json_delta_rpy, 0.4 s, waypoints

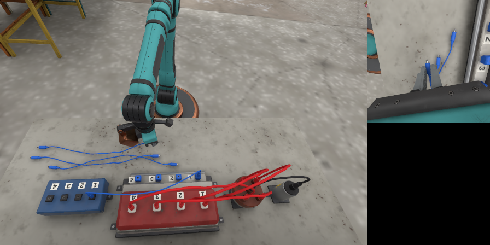R 535 -264 81, 2 14 -99, 99 -16 0, 11. Base. Camera 892 -355 720, -50 32 -81, 44 89 8

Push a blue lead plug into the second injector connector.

{"arm": {"position": {"x": 63.2, "y": 30.2, "z": 39.0}, "rotation": {"roll": -31.8, "pitch": 4.5, "yaw": 13.5}, "grip": 0.00}, "base": {"forward": 0.2, "left": 0.0, "turn_left": 0.0}}
